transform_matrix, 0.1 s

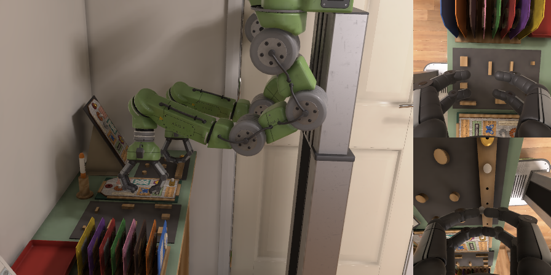R 365 -178 33, 1 26 -97, -100 3 0, 5, tips 19 -11 131, 18 10 131, -18 6 129, -18 -6 129. L 425 185 104, 0 31 -95, 100 0 0, 37, tips 18 27 130, 18 -26 131, -18 -26 131, -18 26 131. Base. Camera 214 1317 727, 3 -93 -37, -100 -4 2
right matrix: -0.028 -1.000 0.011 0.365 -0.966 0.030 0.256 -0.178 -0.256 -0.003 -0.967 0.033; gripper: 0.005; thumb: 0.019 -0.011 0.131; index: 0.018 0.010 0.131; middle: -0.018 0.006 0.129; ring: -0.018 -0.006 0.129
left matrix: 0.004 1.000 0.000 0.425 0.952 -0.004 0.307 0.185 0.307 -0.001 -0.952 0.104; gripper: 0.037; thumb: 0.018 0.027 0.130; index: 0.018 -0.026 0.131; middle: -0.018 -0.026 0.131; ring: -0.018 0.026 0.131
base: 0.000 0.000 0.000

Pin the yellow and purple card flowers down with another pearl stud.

right matrix: -0.071 -0.997 0.021 0.386 -0.964 0.074 0.256 -0.130 -0.257 -0.002 -0.967 0.033; gripper: 0.000; thumb: 0.019 -0.006 0.129; index: 0.018 0.003 0.127; middle: -0.018 0.002 0.127; ring: -0.018 -0.002 0.127
left thumb: 0.018 0.026 0.130; index: 0.018 -0.027 0.131; middle: -0.018 -0.027 0.131; ring: -0.018 0.027 0.131
